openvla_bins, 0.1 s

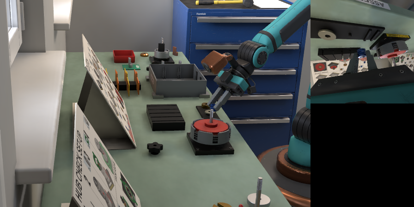R 200 6 1750, -61 78 -14, 56 30 -77, 23. Base. Camera 676, 3 -94 -34

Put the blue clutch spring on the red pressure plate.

125 124 108 128 123 127 0 128 128 128
